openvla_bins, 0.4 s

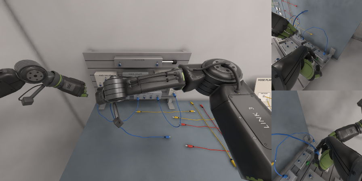R -126 44 478, 17 6 98, -97 19 15, 2, tips 18 34 106, 19 58 108, 6 44 64, -10 42 57, -22 42 51. L -319 6 513, -29 6 96, -88 -42 -24, 13, tips 17 -27 107, 17 -67 108, 6 -43 74, -10 -41 66, -21 -39 60. Base. Head 0 37. Camera 1445, 0 -80 -61

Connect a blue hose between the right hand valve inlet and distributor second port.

126 148 169 120 130 127 0 128 128 128 128 128 128 128 128 128 128 128 128 128 128 128 124 123 129 128 128 129 35 128 128 128 128 128 128 128 128 128 128 128 128 128 128 128 128 128 128 128 128
